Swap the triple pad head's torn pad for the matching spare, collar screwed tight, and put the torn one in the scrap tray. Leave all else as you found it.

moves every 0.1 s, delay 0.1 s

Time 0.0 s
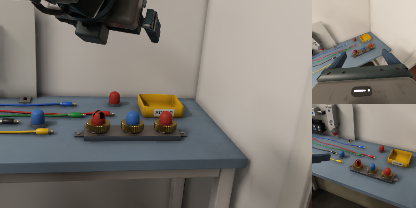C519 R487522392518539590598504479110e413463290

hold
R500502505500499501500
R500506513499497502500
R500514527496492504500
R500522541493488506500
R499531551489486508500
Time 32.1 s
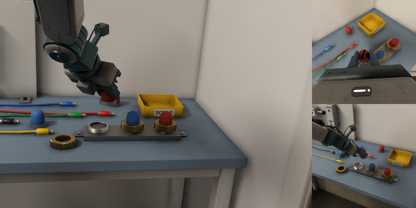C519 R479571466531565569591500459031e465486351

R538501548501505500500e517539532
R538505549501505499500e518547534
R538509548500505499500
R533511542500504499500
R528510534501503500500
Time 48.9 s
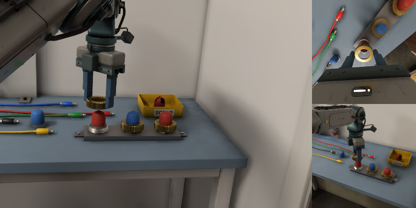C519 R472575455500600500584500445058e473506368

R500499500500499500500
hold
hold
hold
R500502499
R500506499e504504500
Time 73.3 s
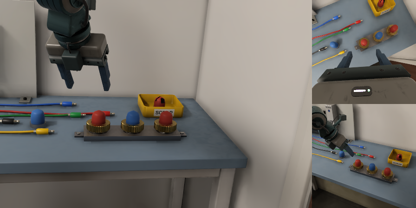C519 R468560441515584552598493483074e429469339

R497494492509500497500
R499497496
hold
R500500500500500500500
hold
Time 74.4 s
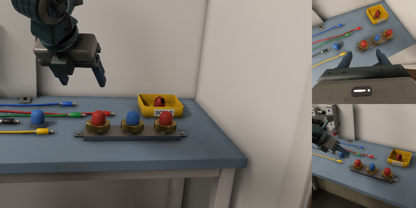C519 R466557436519574564598491481074e429465330

done
